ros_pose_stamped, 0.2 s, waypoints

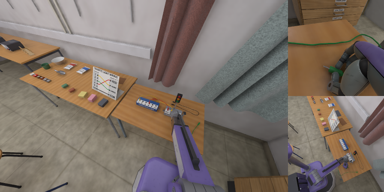R 530 -6 0, 35 -24 -91, -75 -65 -12, 0, tips 18 35 104, 19 58 103, 7 33 78, -8 30 70, -17 31 62. Base. Head 23 49. Camera 28 202 926, 61 26 -75, 39 -92 0
pose: {position: {x: 0.5303, y: -0.0062, z: 0.0003}, orientation: {x: 0.883, y: -0.417, z: 0.213, w: 0.033}}
gripper: {position: 0.0000}
thumb: {thumb_x: 0.0176, thumb_y: 0.0351, thumb_z: 0.1035}
index: {index_x: 0.0190, index_y: 0.0577, index_z: 0.1034}
middle: {middle_x: 0.0068, middle_y: 0.0334, middle_z: 0.0778}
ring: {ring_x: -0.0080, ring_y: 0.0297, ring_z: 0.0697}
little: {little_x: -0.0171, little_y: 0.0308, little_z: 0.0622}
base: {forward: 0.0000, left: 0.0000, turn_left: 0.000}
head: {pan: 0.401, tilt: 0.849}

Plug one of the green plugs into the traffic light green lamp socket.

pose: {position: {x: 0.5307, y: -0.0055, z: 0.0027}, orientation: {x: 0.883, y: -0.417, z: 0.214, w: 0.033}}
thumb: {thumb_x: 0.0179, thumb_y: 0.0361, thumb_z: 0.1025}
index: {index_x: 0.0190, index_y: 0.0556, index_z: 0.1023}
middle: {middle_x: 0.0067, middle_y: 0.0335, middle_z: 0.0773}
ring: {ring_x: -0.0085, ring_y: 0.0297, ring_z: 0.0682}
little: {little_x: -0.0170, little_y: 0.0312, little_z: 0.0624}
head: {pan: 0.399, tilt: 0.849}
